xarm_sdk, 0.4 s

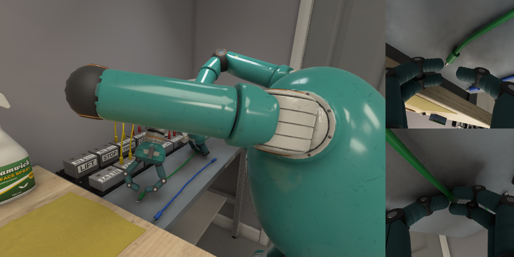R 394 -151 859, 4 -51 -86, 89 -37 26, 1, tips 0 -9 129, 12 12 131, -12 6 130. L 402 219 876, -6 50 -87, -81 -53 -25, 16, tips 0 17 129, 12 -15 130, -12 -16 131. Base. Camera 27 624 1262, 44 -84 -33, -88 -47 3
right.set_servo_cartesian([393.8, -151.1, 858.9, 163.2, 25.9, 60.0])
right.set_gripper_position(7)
right.move_thumb(0.0, -9.3, 129.3)
right.move_index(11.5, 11.7, 131.3)
right.move_middle(-11.5, 5.8, 129.6)
left.set_servo_cartesian([402.3, 219.1, 875.7, -164.1, 25.8, -50.1])
left.set_gripper_position(105)
left.move_thumb(0.0, 16.9, 129.4)
left.move_index(11.5, -15.4, 130.2)
left.move_middle(-11.5, -16.2, 130.7)
base.move(0.0, 0.0, 0.0)

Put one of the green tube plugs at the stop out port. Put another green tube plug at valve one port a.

right.set_gripper_position(0)
right.move_thumb(0.0, 2.7, 120.3)
right.move_index(11.5, -7.3, 115.3)
right.move_middle(-11.5, 10.8, 133.5)
left.set_servo_cartesian([402.6, 219.0, 855.9, -164.0, 25.7, -50.1])
left.set_gripper_position(107)
left.move_thumb(0.0, 17.1, 130.1)
left.move_index(11.5, -15.7, 130.3)
left.move_middle(-11.5, -16.5, 130.3)
base.move(0.0, -0.1, 0.0)
